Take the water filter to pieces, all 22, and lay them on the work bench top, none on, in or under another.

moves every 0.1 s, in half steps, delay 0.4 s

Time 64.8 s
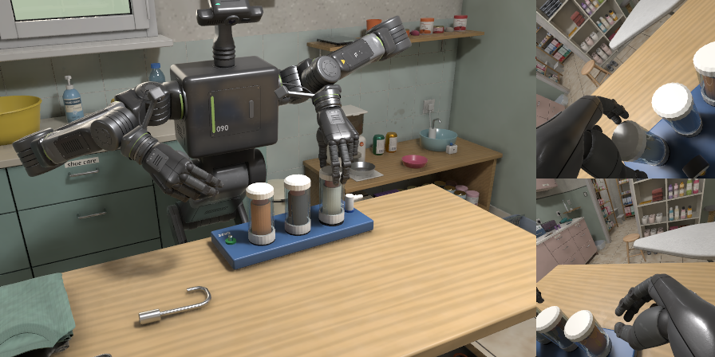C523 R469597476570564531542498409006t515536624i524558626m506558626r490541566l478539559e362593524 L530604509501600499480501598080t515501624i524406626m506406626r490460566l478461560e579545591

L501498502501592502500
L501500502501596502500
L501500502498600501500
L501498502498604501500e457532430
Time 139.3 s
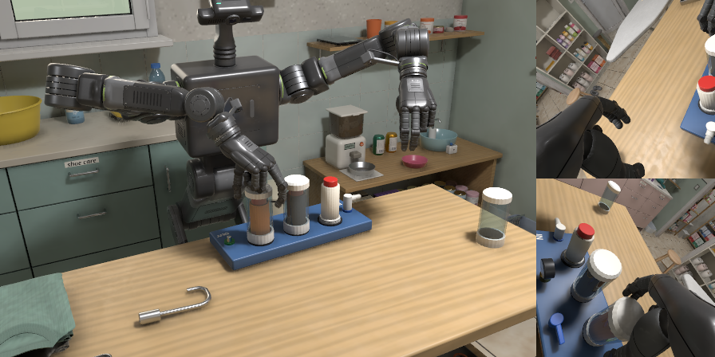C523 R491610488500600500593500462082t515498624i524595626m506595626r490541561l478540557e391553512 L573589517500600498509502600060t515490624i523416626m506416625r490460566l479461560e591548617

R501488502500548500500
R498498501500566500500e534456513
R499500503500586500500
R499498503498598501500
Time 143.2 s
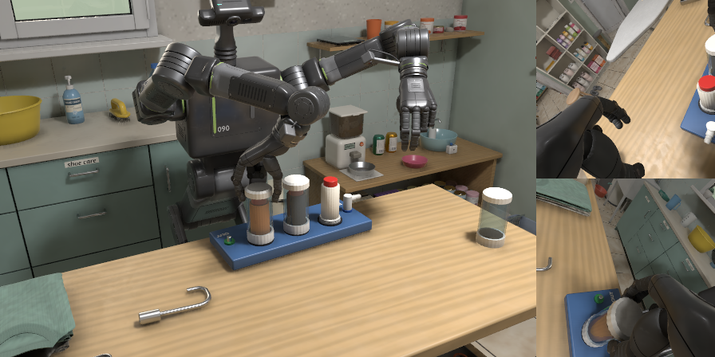C523 R490609488499600500403499525053t515511624i524580626m506579626r490540566l478539560e449548518 L573589517500600498509502600060t515490624i523416626m506416625r490460566l479461560e591548617

Rt503536491i498482497m499481495r500500497l500500497
Ri498481496r500500497
Rr500500497l500500498
Rr500500497l501501498
hold
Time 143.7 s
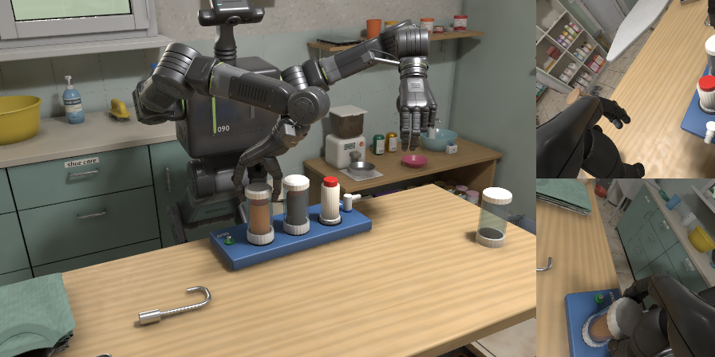C523 R490610487499600500403499525050t515514624i524579626m506578625r490540564l479540558e449548518 L573589517500600498509502600060t515490624i523416626m506416625r490460566l479461560e591548617

R498498501500494500500r500501497l500501498
R498498501500484500500
R498496501500470500500l500500498
R498496501500458500500
R497496499500448500500r499501499l500501498
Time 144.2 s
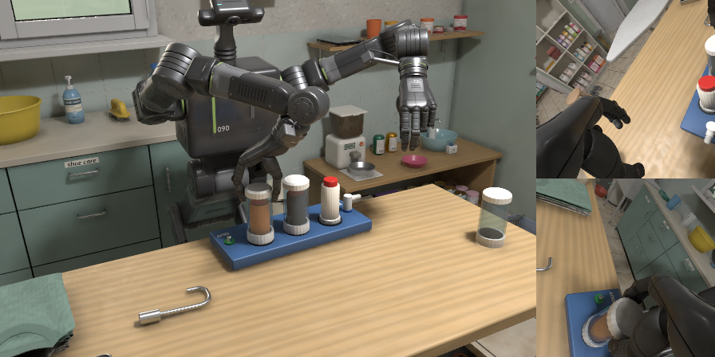C523 R490610487499600500403499525049t515514624i524578625m505578626r490540559l479540554e449548518 L573589517500600498509502600060t515490624i523416626m506416625r490460566l479461560e591548617

R498496501500444500500
R500496500500444500500
R500496500499446498500t502536490r500502499
R498496501499446498500e475476504
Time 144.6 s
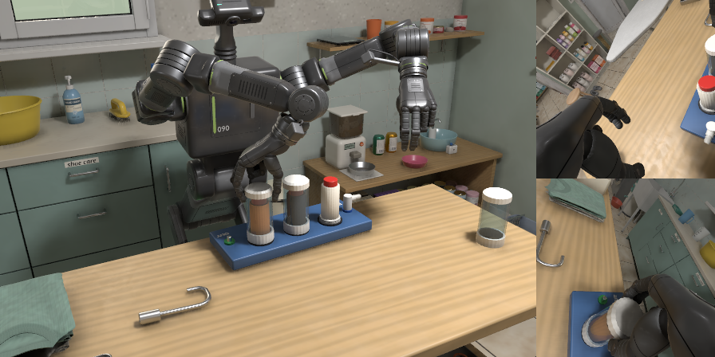C523 R490609487499600500400499506049t515514624i523578625m505578626r490541557l479541552e448546519 L573589517500600498509502600060t515490624i523416626m506416625r490460566l479461560e591548617

R498496501500446500500
R498496501500446500500
R498498501500444500500
R498498501499444498500
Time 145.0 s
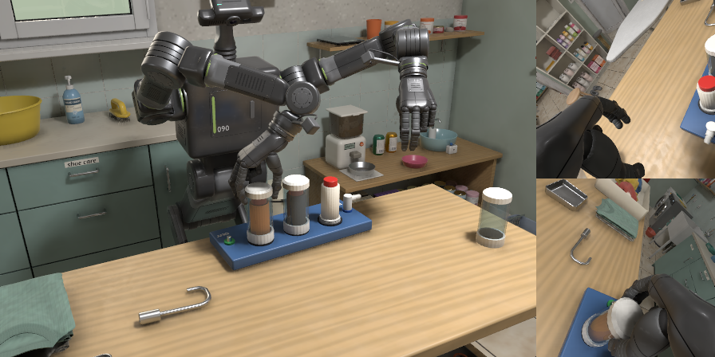C523 R490609487499600500405499468049t515514624i523579625m505578626r490542556l478542551e443541519 L573589517500600498509502600060t515490624i523416626m506416625r490460566l479461560e591548617

R499498503500446500500e456498490
R498498501500446500500e452508483
R498498501500446500500
R498498501501446497500
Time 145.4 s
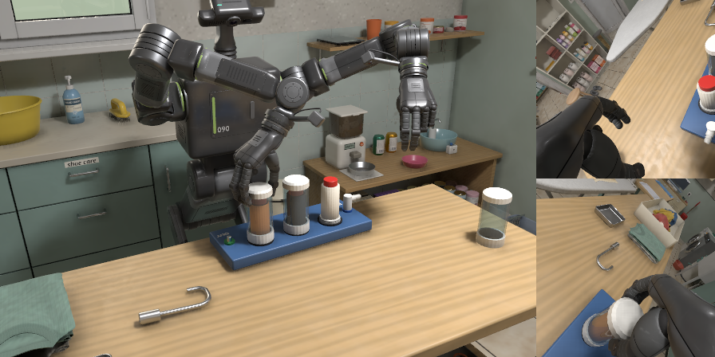C523 R490609487499600500424499435049t514514624i523579625m505578626r490543556l478542551e437537520 L573589517500600498509502600060t515490624i523416626m506416625r490460566l479461560e591548617

R498498501502446499500
R498498501500446500500
R499496503500444500500
R499496503499446498500
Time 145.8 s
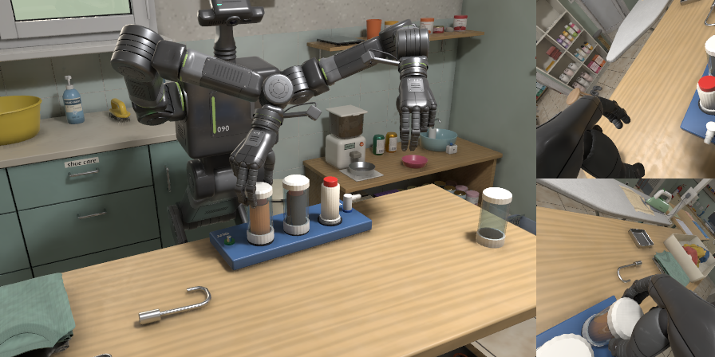C523 R491609487499600499454499411049t514514624i523579625m505578626r490543556l478542551e427537517 L573589517500600498509502600060t515490624i523416626m506416625r490460566l479461560e591548617

R498498501501446497500
R498498501502446499500
R500498500500446500500e451514497
R501498502500446500500
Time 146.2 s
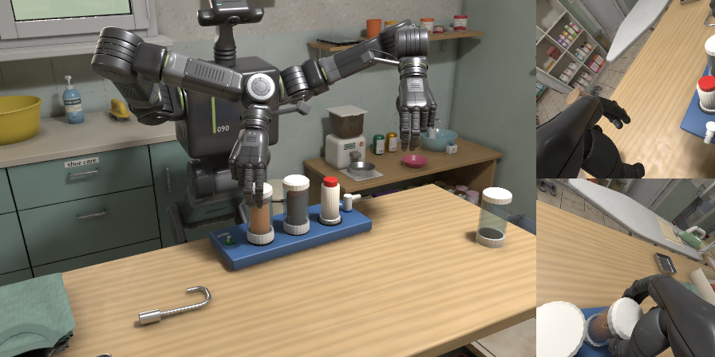C523 R491609487499600500490499400049t514514624i523579625m505578626r490543556l478542551e417538516 L573589517500600498509502600060t515490624i523416626m506416625r490460566l479461560e591548617

R501496502500446500500
R501496502502444499500
R501496502501444497500
R501496502499446498500
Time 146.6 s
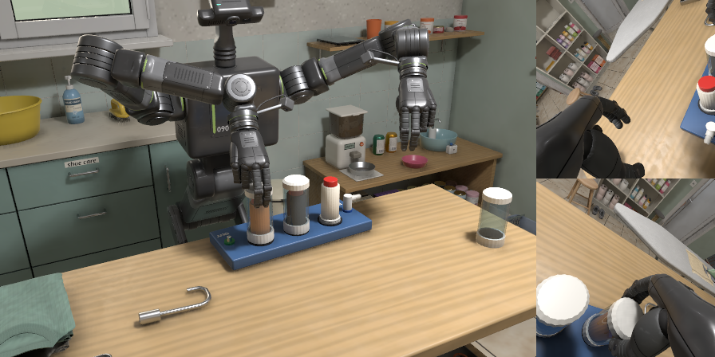C523 R491609488500600500528500404049t514514624i523579625m505578626r490543556l478542551e406541515 L573589517500600498509502600060t515490624i523416626m506416625r490460566l479461560e591548617

R501496502500446500500
R501496502500446500500
R499496503500444500500e481526494
R500496504500450500500
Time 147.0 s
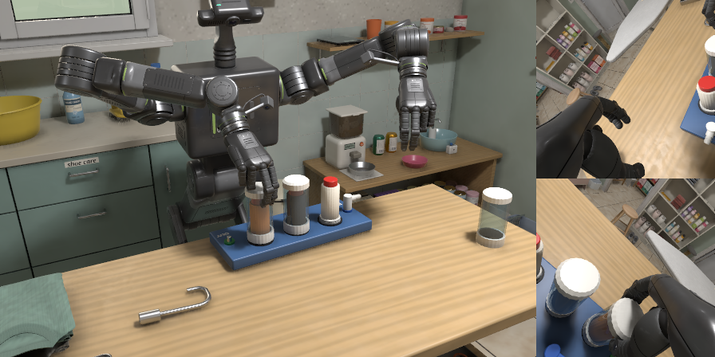C523 R491609488500600500562500422049t514514624i523578625m505578626r490543556l478542551e397546514 L573589517500600498509502600060t515490624i523416626m506416625r490460566l479461560e591548617

R499496503500460500500
R499496503502476499500
R501496502500488500500
hold
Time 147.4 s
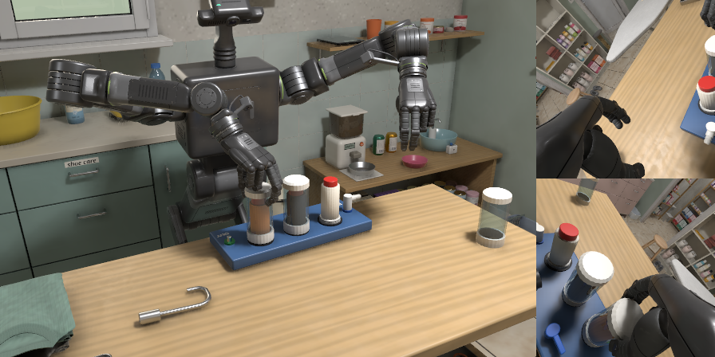C523 R491609488500600500587500450049t514514624i523578625m505578626r490543556l478542551e392552513 L573589517500600498509502600060t515490624i523416626m506416625r490460566l479461560e591548617

hold
R499498503
Rt502528494i499487498m501486496
R499500503t501510499i500495500m501495499
